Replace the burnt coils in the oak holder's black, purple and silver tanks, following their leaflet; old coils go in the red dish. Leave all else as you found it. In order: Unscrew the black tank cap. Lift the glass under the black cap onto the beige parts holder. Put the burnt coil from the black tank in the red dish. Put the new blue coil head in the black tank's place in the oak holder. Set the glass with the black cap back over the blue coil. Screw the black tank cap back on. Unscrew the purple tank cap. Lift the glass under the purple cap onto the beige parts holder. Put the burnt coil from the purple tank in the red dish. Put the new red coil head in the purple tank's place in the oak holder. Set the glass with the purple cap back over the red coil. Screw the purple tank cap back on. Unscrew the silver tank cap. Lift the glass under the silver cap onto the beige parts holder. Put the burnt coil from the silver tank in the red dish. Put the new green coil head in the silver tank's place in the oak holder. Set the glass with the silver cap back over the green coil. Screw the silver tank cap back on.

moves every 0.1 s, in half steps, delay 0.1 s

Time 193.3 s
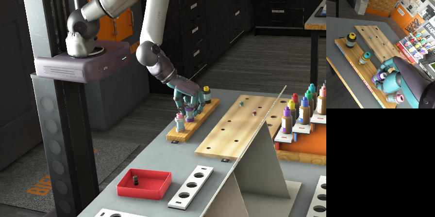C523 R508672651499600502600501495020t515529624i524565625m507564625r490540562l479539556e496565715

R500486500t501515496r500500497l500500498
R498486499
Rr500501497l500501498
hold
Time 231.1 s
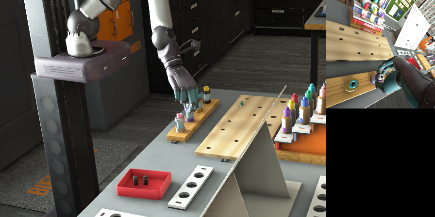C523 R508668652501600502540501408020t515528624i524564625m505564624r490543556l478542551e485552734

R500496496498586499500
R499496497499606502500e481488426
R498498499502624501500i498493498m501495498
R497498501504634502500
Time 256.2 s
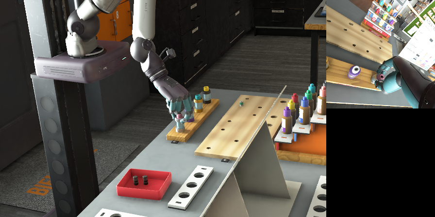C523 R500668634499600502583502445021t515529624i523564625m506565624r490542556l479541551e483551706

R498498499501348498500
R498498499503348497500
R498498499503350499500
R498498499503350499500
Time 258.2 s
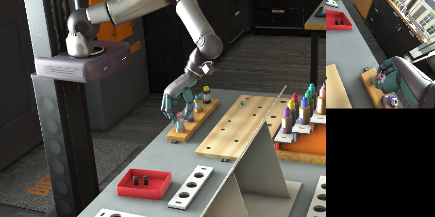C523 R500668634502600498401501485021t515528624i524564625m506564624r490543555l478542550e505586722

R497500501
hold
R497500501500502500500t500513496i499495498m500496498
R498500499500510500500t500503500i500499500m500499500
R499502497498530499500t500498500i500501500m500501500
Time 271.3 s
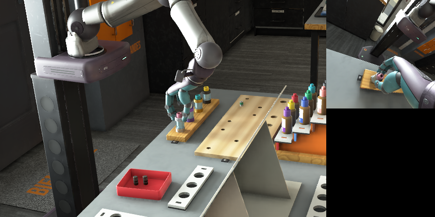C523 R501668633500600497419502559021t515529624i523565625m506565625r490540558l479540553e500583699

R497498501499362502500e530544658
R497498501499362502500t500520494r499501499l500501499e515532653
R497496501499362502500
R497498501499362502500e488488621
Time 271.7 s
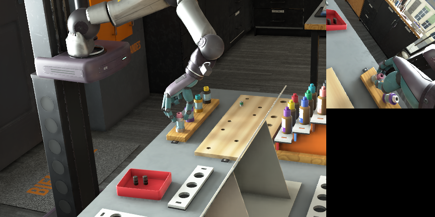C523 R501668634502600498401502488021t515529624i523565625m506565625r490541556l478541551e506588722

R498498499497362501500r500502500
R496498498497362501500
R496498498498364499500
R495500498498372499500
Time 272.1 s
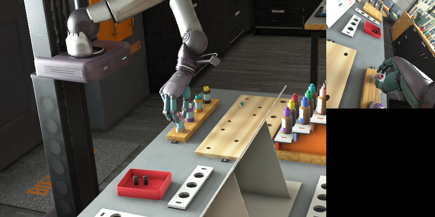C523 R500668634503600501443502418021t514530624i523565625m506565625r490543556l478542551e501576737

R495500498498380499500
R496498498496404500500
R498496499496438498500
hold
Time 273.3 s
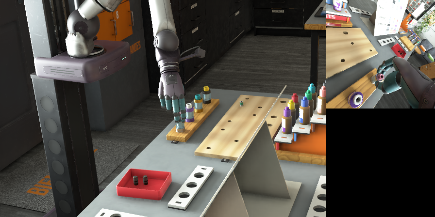C523 R500667634503600502499502400023t513528624i524565625m506566625r490543556l478542551e488554723

R502496501497630501500t501490500i500510500m500508500r500498503l500499503
R502496501497638501500t501492500i500507500r500499503
R499498502499642502500t501496500m500504500r500498506l501498506
R497500501499644502500r500499504l500499503
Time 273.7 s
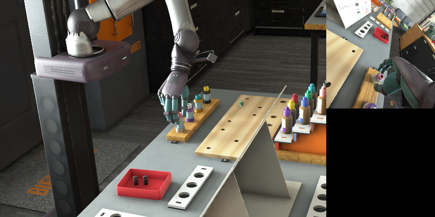C523 R500667634504600500439502421040t514519624i523575625m506573625r490542559l478541553e503582739

R496500500501646503500i501500500l500500502
R496500500501646503500r500500502l500500502
R496498500502646501500r500500502
R496498500502644501500r500500502
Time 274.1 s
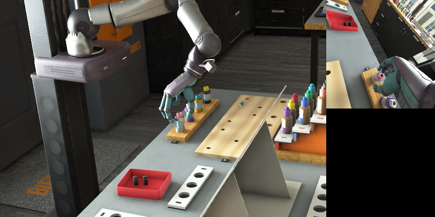C523 R501668634502600497401502487041t515518624i524575625m506575625r490541563l478540557e507596726

R496498500503644499500r500500502l501500502
R496498498503644499500e465462357
R496498498503646499500r500499501e449428364
R496496498503646497500e437408371
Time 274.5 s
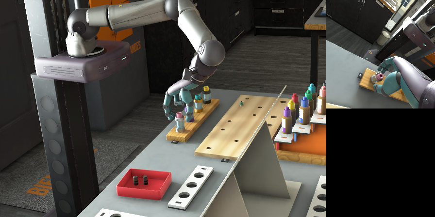C523 R501668634499600496420502561041t515519624i524575625m506575625r490541566l479539559e506597705

R497494501503646497500
R498494499502644496500
R498496499503644499500
R498496499503614499500
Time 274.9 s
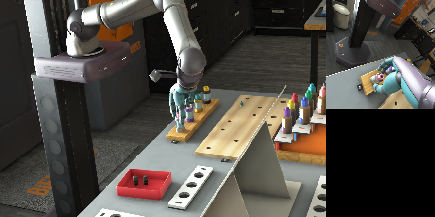C523 R500668634497600498487502599041t515519624i524575625m506575625r490540566l479539560e497585689

R498498499503572499500
R498498499501532498500
hold
hold
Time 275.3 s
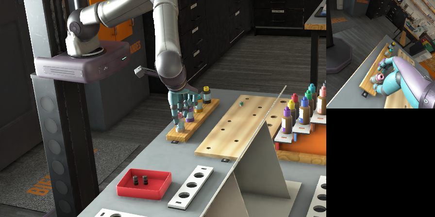C523 R500668634496600500536501593041t515519624i524575625m506575625r490540566l479539560e495580686

hold
R497498501500496500500t500509500i500492500m501492500
R499496502500494500500t500512500i500488500m501488500
R499496502500490500500t500505500i500494500m500495500
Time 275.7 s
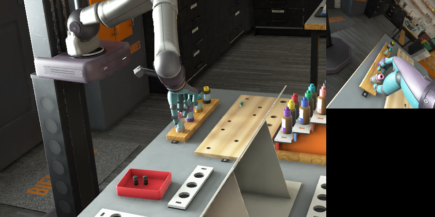C523 R500667633497600500536501593037t515521625i524573625m506573625r490540566l479539560e494580686

R499498502500486500500t500506499i499498500m500498499r500500499l500500499
R499498502500470500500t501513496i499497499m499496498r500500497l500500497
R499498502500448500500t502521493i499493497m499492496e501506498
R501498503501418498500t501517495i499494498m500493497r500500497l501500497e499500497
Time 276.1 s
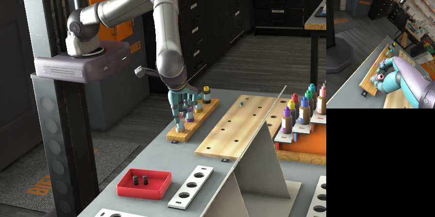C523 R500667633497600500529501596023t516528624i523566625m506566625r490540565l479539558e495581686

R501498503501392498500t500518494i499493498m500493497r500500497
R501498503500374500500r500500497l501501498
R499498502500366500500t499518494r500500497l500500498
R498498504500362500500l500500498
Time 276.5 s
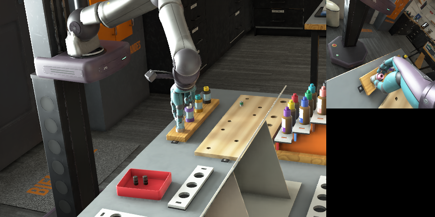C523 R500667633498600498480501598021t517529624i523565625m506565624r490540561l479540555e495581687

R498496504500362500500r500501497l500500498e533504587
R498496504499362502500e536506606
R498498504499362502500e543530635
R498498504501362503500t498517494r499501499l500501499e540544651
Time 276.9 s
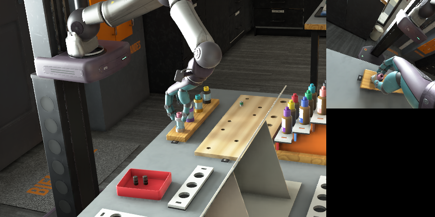C523 R500667633501600497419502559021t517529624i523565625m506565624r490541558l479540553e500582699

R498498504499362502500e530544658
R497496503499362502500e515532653
R497496501499362502500r500502499l500501499
R497496503499362502500e488488621
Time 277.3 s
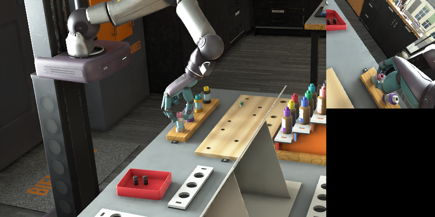C523 R500667634503600498401502489021t517529623i524565625m506566624r490541557l478541552e506588722

R497496501497362501500
R495496502497362501500
R496498500497364501500
R493498501497374501500
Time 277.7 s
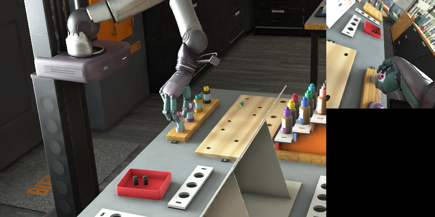C523 R501667634503600501435503424021t515530623i524565625m506567624r490543556l478542551e503582737

R493500501497384501500
R493498501496404498500
R496496500496436498500
R497494501496466498500
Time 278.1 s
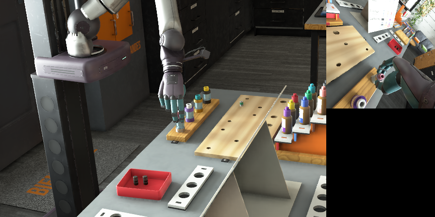C523 R500667634502600502494503400021t515529623i524565625m506566624r490543556l478542551e490556725

hold
hold
Rt499514496i499494498
Rt499508498i499497499m500495499
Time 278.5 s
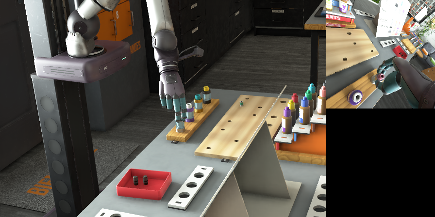C523 R500667634502600501509501400021t515530623i524565625m506567624r490543556l478542551e483549718

Rt500503499i500499499m500498499
R496498498t501500500i500501500m500501500
Rt500498500i500502500m500503500
R496498498500502500500t500496500i500504500m500504500
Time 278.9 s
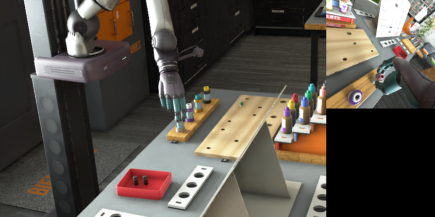C523 R500667634502600501509501400024t515528623i524566624m506567624r490543556l478542551e483549718

R496502498502526501500t500492500i500508500m500507500r500498503l500499503
R498502499502558501500t500492501i500506501m500505501r500497504e582602602
R500502500500592500500i500504501r500500505l501498506
R504496502498616499500r500500503l500499503
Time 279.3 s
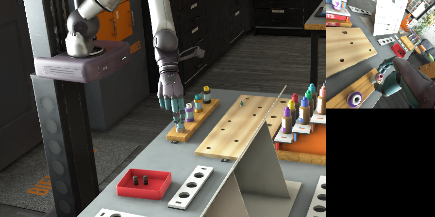C523 R499667634502600502498502400038t515521624i524574625m506574625r490541559l478541553e488554723

R504494502496632500500r500500502l500500503
R502496501497642501500r500500502l500500502
R500498500499648502500r500500502
R498500499499650502500r500500502l501500501
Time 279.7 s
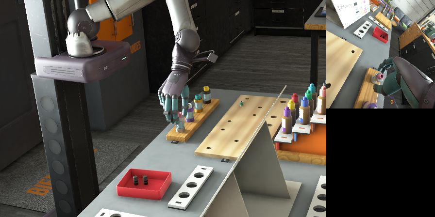C523 R500667634504600500437502422042t515518625i524575625m506575625r490541562l478540557e503583739

R496502498501650503500r500500502l501500501
R496502500502648501500
R496502500502648501500r500499501l500499501
R496500500503648499500r500499501
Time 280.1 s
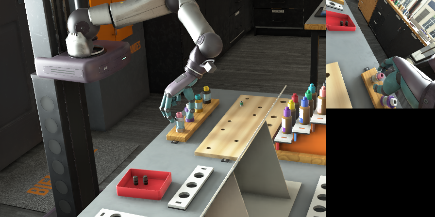C523 R501668634502600497400501492042t515518625i524575625m506575625r490541565l479540559e508596724

R496502500503650499500e477492356
R495502498503650499500e459454355
R495502498503650499500e441416358
R497500497503648497500e436410379
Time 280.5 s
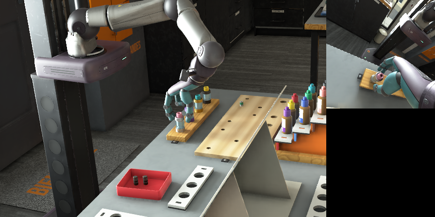C523 R501668634499600496425502567042t515518625i524575625m506575625r490540566l478539560e505596703

R498500499502648496500
R500502500502650496500
R500504500501650498500
R499506497501650498500
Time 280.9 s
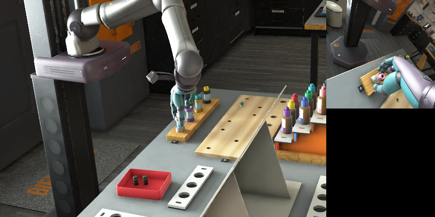C523 R500669634497600498496502600042t515518625i524575625m506575625r490540566l478539560e497584688

R499506497501650498500
R498506499499650497500
R496504498499644497500
R496502498499636497500
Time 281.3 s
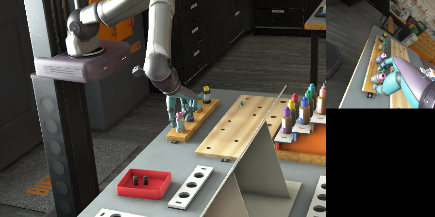C523 R500670633496600501570502572042t515518625i524575625m506575625r490540566l478539560e494577687

R496502498499622497500
R496502500498608499500e504468559
R497504501500590500500
R497502501500572500500
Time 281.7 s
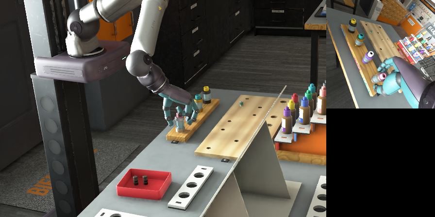C523 R500671633498600503600501510042t515518625i524575625m506575625r490540566l478539560e493570695

R497502501500550500500
hold
hold
hold
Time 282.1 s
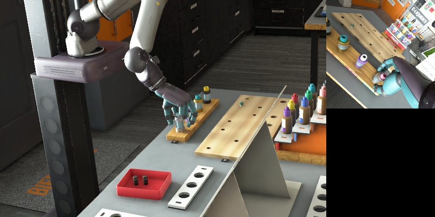C523 R500672633499600503597501477042t515518625i524575625m506575625r490540566l478539560e494567701

hold
hold
hold
Rt500509500i500491500m500491500
R498498499t500513500i500488500m500488500
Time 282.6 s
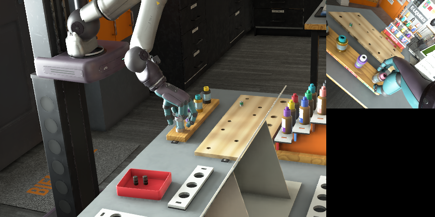C523 R500672633499600503597501476041t515519625i524574626m506574626r490540566l478539560e494567702

Rt500509500i500492500m500492500
Rt500506499i500497499m500497499
Rt501511496i499495498m500495497r500500497l501501498
Rt502517494i499492497m500492496
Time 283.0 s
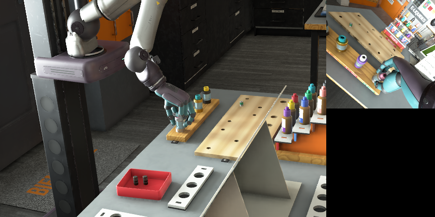C523 R500672633499600503597501476022t515528625i524565625m506565625r490540566l478539560e494567702

Rt501516495m500493497r500500497l501500497
Ri499492498m500493498r500500497l501500498
Rl500500498
Rr500500497l500500498
